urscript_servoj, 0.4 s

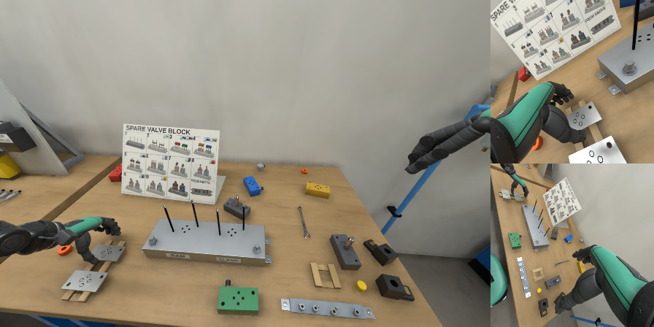R joints 17 66 50 133 108 -114 12, 271 -326 391, 0 0 -100, 86 50 0, 96, tips 15 -12 123, 21 106 124, 4 106 125, -13 107 122, -28 104 102. L joints 54 85 -71 106 77 -32 15, 472 368 43, -3 -11 -99, -98 19 1, 72, tips 15 -3 124, 21 -90 125, 4 -90 125, -12 -91 122, -27 -91 109. Torso joints 266. Base. Camera 136 -10 539, 82 -10 -56, -11 -99 1
servoj([0.2997, 1.1601, 0.8736, 2.3239, 1.8809, -1.9923, 0.2146]) # right
rq_move(0) # right
set_thumb([0.015, -0.012, 0.123]) # right
set_index([0.021, 0.106, 0.124]) # right
set_middle([0.004, 0.106, 0.125]) # right
set_ring([-0.013, 0.107, 0.122]) # right
set_little([-0.028, 0.104, 0.102]) # right
servoj([0.9432, 1.4877, -1.2433, 1.8490, 1.3471, -0.5581, 0.2652]) # left
rq_move(63) # left
set_thumb([0.015, -0.003, 0.124]) # left
set_index([0.021, -0.090, 0.125]) # left
set_middle([0.004, -0.090, 0.125]) # left
set_ring([-0.012, -0.091, 0.122]) # left
set_little([-0.027, -0.091, 0.109]) # left
set_torso([0.266])
set_base([0.000, 0.000, 0.0000])

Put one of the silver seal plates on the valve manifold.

servoj([0.9127, 1.4487, -1.2598, 1.8050, 1.3124, -0.5145, 0.2730]) # left
rq_move(88) # left
set_thumb([0.015, -0.013, 0.124]) # left
set_index([0.021, -0.085, 0.126]) # left
set_middle([0.004, -0.088, 0.125]) # left
set_ring([-0.012, -0.087, 0.122]) # left
set_little([-0.027, -0.088, 0.109]) # left
